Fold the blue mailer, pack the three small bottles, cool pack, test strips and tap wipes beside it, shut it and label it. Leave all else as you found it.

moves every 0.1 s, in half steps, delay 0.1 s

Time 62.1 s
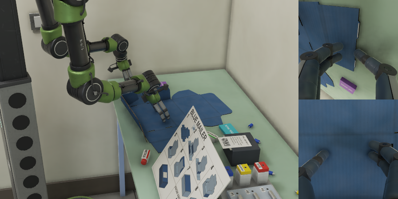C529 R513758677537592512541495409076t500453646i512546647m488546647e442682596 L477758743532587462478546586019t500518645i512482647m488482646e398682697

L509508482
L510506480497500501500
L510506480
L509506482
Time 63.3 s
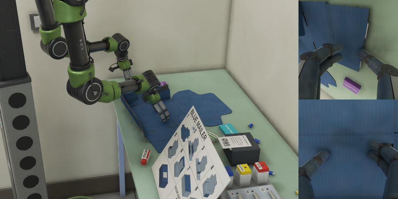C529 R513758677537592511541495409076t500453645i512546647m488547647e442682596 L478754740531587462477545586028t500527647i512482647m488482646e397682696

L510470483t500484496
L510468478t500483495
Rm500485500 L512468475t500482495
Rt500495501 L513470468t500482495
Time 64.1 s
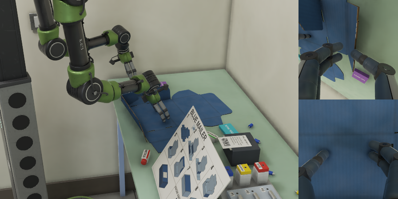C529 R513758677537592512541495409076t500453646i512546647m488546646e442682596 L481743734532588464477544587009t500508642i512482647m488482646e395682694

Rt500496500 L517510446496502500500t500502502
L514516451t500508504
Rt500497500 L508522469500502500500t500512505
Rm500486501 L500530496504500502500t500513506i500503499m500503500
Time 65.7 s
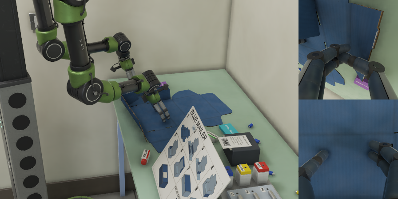C529 R513758677537592511541494409076t500452645i512546647m488545647e442682596 L481751731532589469477539589000t500492636i512494645m488494646e393682692

Rm500489500 Lt500511507m500501500
Rt500501500m500492500 Lt500501501i500510496m500510495
Rt500501500m500495500 Lt500496498i500514493m500515493
Rt500501500m500497500 Lt500491495i500517491m500518491
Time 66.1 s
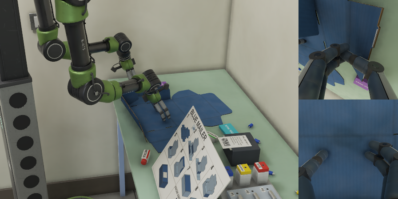C529 R513758677537592511541494409074t500451646i512546647m488539648e442682596 L482751731532589469477540589000t500494639i512495647m488495647e393682692

R498504499m500499499 Lt500493496i500515492m500516492
Rm500500499 Lt500495498i500513493m500513493
R495514497m500501499 L498498499t500496499i500512494m500512494
R492528494503500504500t500501499m500502499 L496496498
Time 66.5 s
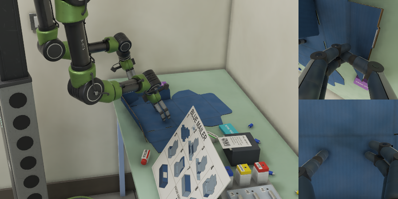C529 R513758677537592511541495409073t500453646i512546647m488540647e442682596 L482751731532589469477540589000t500493639i512497646m488497646e393682692

R490534493m500503500 Lt500498499i500510494m500511494
Rm500504501 Lt500499500i500509495m500510495
Rm500504502 L500500500499498502500i500510495
Rt500499501m500504502 Lt500495498i500513494m500513493
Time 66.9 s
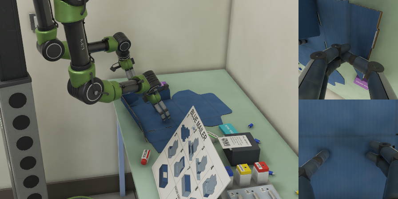C529 R513758678537592513541496409073t500454645i512546647m488542645e442682596 L481750731532589469477540589000t500493639i512496646m488497646e393682692

Rm500505503 Lt500496498i500512494
Rt500498501m500506503 Lt500497499i500511494m500512494
Rm500506503 Lt500498500i500510495m500511495
Rt500497501m500507503 Lt500497499i500511494m500511494
Rm500508503 Lt500498500i500510495m500510495
Rm500509503 Lt500499500i500509495m500509495
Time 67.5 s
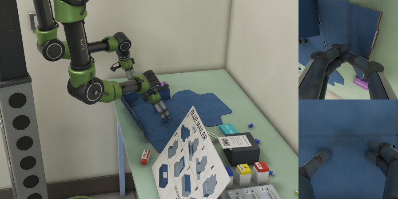C529 R513758678537592512541495409072t500455646i512546647m488542646e442682596 L481750731532589469476540589000t500494639i512497646m488497646e393682692

Rt500496500 Lm500510495
Rm500510502
Rt500495500m500511502 Lt500498500i500510495
Rm500512502
Rm500513502
Rt500494500m500514501 Lt500500501i500508496m500509496
hold
Rm500515501 Lt500501501
Rt500493500m500516501 Li500507497m500508496
Lt500502502
Rm500517501 Lt500501501i500508496
Rt500493501m500518501 Lt500502502i500507496
Lm500507497
Rt500492500m500519500 Lt500501501i500507496m500508496
Rm500520500
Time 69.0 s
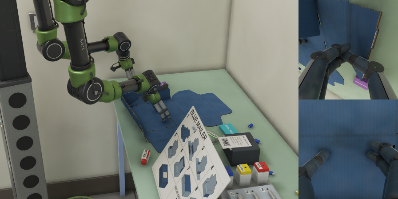C529 R513758678537592512541495409073t500454646i512546647m488543647e442682596 L481750731532589469476540589000t500494639i512496646m488496647e393682692

hold
Rm500520500 Lt500499501i500509496m500510495
Rm500521500 Lt500498500i500510495
Rt500495500 Lt500500501i500508496m500509495
Rm500522499 Lt500503502i500506497m500506497
Rt500496500
Rm500523499 Lm500507497
Rt500496500 Lt500501501i500507496m500508496
Rm500523499 Li500508496
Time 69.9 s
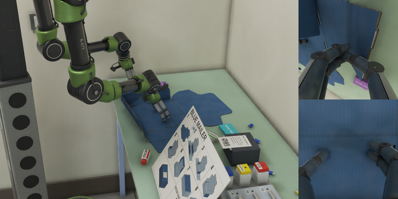C529 R513758678537592512541495409076t500452646i512546647m488545646e442682596 L481750731532589469476540588000t500494639i512497646m488497647e393682692

Rt500497500
Rm500524499 Lt500500501m500509495
Lt500499500
Li500509495
Rt500497500 Lm500509495
Rm500524498 Lt500498500m500510495
Li500510495
Rt500498500
Rm500515498 L501500498t500500501i500508496m500509496
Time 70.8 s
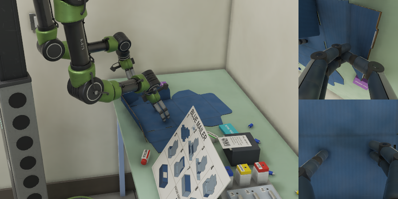C529 R513758678537592513541496409084t500451645i512546647m488559646e442682596 L481750731532589469476540588000t500494639i512497646m488497646e393682692

Rm500503500 Lt500501501m500508496
Rt500501501m500498501 Li500507496
Rm500494502 Lm500507496
Rt500502501m500490502 Lt500499500i500508495m500509495
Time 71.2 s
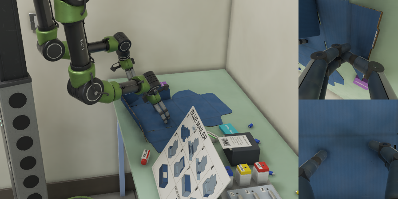C529 R513758678537592514541497409088t500450645i512546647m488565645e442682596 L481750731532589469476540589000t500494639i512497646m488497647e393682692

Rm500486502 Lt500498500i500510495m500510495
Rt500503501m500483502 Lt500496499i500511495m500512494
Rt500504501m500480502
Rt500505501m500477502 Lt500501501i500508496m500508496
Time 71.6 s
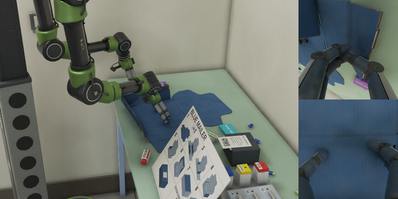C529 R513758677537592514541497409089t500449645i512546647m488563645e442682596 L481750731532589469476540589000t500494639i512497646m488497646e393682692

Rt500506501m500474502 Lt500503502i500506497m500506497
Rt500507501m500471502
Rt500508501m500469501 Lt500501501i500507496m500508496
Rt500509501m500467501 Lt500500501i500508496
Rt500510501m500466500 Lm500509496
Rt500511501m500466499 Lt500499501
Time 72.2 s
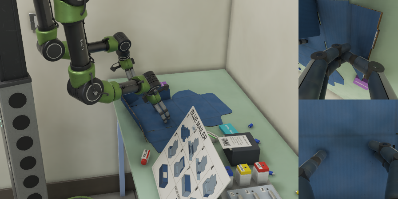C529 R513758677537592513541496409085t500448645i512546647m488556645e442682596 L481750731532589469476540589000t500494639i512497646m488497647e393682692

Rt500512501m500466499 Lt500501501i500507496m500507496
Rt500513501m500467498 Lt500504503i500504498m500505497
Rt500513501m500470499 Lt500505503
Rt500513501 Lt500502502i500506497m500507497
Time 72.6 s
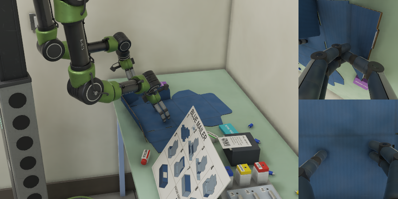C529 R513758677537592512541496409079t500450645i512546647m488546645e442682596 L481750731532589469476540589000t500494640i512496647m488497647e393682692

Rt500513501m500474499
Rt500512500m500475499
Rt500512500m500476499 Lt500504502i500505497m500505497
Rm500477499 L502502501t500504503i500505498
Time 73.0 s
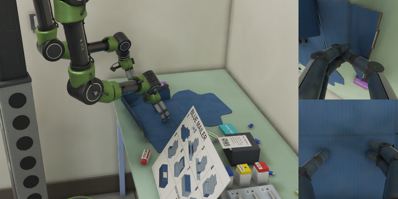C529 R513758677537592512541496409073t500454646i512546647m488543646e442682596 L481750731532589469476540589000t500494640i512496647m488497647e393682692

hold
Rt500509500m500478500 Lt500499501i500508496m500509496
Rt500508500m500479500 Lt500503502i500506497m500506497
Lt500505503i500504498m500504498
Rt500507500m500480500 Lt500507504i500502498m500503498
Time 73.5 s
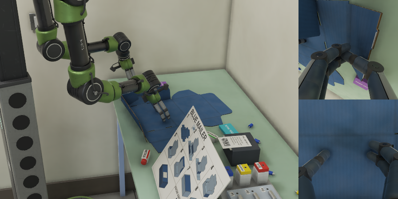C529 R513758677537592512541495409071t500456646i512546647m488543646e442682596 L481750731532589469476540589000t500495640i512496647m488497647e393682692

Rt500506500m500481500 Lt500505503i500504498m500504498
Rt500505500 Lt500503502i500505497m500505497
Rm500482500 Lt500502502i500507497m500507497
Rt500504500m500483500 Lt500502501m500507496
hold
Rt500503501m500484501 Lt500503502i500505497m500506497
Rt500502501m500485501 Lt500497500i500510495m500510495
Lt500496498i500511494m500511494
Rt500501501m500486501 Lt500499500i500508495m500509495
Rm500487501 Lt500503502i500506497m500506497
Rt500500501 Lt500498500i500509495m500510495
Rm500488501 Lt500496498i500511494m500511494
Rt500499500m500489501 Lt500496499
Rm500490501 Lt500498499i500509495m500510495
Rt500498500 Lt500497499i500510495
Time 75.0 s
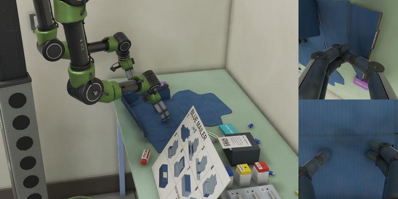C529 R513758677537592512541495409072t500455645i512546647m488542646e442682596 L481750731532589469476540589000t500494639i512497646m488498646e393682692

Rm500491501 Lt500498499i500509495
Rt500498500m500492502 Lt500496499i500511495m500511495
Rt500497500m500493502
Rm500494502 Lt500497499i500510495m500510495
Rm500495502 Lt500505503i500503498m500504498
Rt500496501 Lt500506503m500503498
Rm500496502 Lt500503502i500504497m500505497
Rt500495501m500497502 Lt500499501i500508496m500508496
Lt500496498i500511494m500511494
Rt500494500m500498502 Lt500498500i500509496m500510495
Rm500499502 Lt500502502i500506497m500507497
Rt500493500 Lt500500501i500508496m500508496
Rm500500502 Lt500503502i500505497m500505497
Rt500492500m500501502
Rm500502502
Rt500491500 Lt500500501i500508496m500508496
Rm500503502 Lt500498500i500509496m500509496
Rt500490500m500504502 Lt500499500
Rm500505502 Lt500502502i500506497m500506497
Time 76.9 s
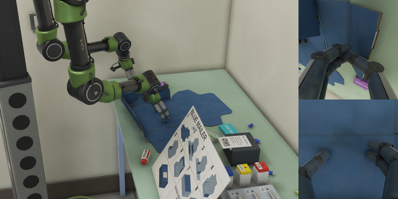C529 R513758677537592512541495409074t500453646i512546647m488543646e442682596 L481750731532589469476540589000t500495640i512497646m488497647e393682692

Lt500504503i500504498m500504498
Rt500491500m500506502 Lt500504503
Lt500504503
Rm500507502 Lt500505503i500503498m500503498
hold
Rm500508502
Lt500503502i500505497m500505497
Rm500509502 Lt500502502i500506497m500506497
Lt500502502m500507497
Rm500510502 Lt500501501i500506497
Lt500503502i500505497m500505497
Rm500510501 Lt500505503i500504498m500504498
Rt500493499m500511501 Lt500504502m500505497
Lt500502502i500506497m500506497
Rm500511501
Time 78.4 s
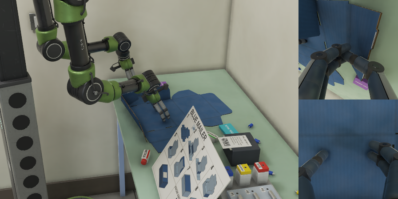C529 R513758678537592512541495409077t500451645i512546647m488544646e442682596 L481750731532589469476540589000t500495640i512497646m488497647e393682692

Rt500496500m500511502 Lt500500501i500507496m500508496
Lt500502502i500506497m500506497
Rt500497500m500512501 Lt500503502i500505497m500505497
hold
Rt500498500m500512501 Li500505498
Rt500498501 L500484513493504497500t500506503i500502498m500503498
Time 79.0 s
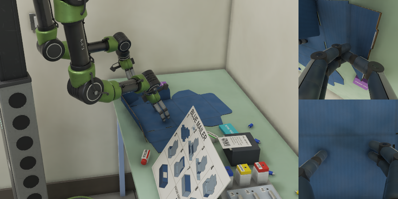C529 R513758678537592512541495409078t500451645i512546647m488545646e442682596 L481750731532589469476540588000t500495640i512497646m488497646e393682692

Rt500499501 L495462533481506493500t500508504i500501499m500501499
Rm500512501 L492458549471508491500t500519505i500491500m500491500
L486472557465508490500t500522506m500489501
Rt500500501 L484500552464506487500t500520506i500489501m500489501
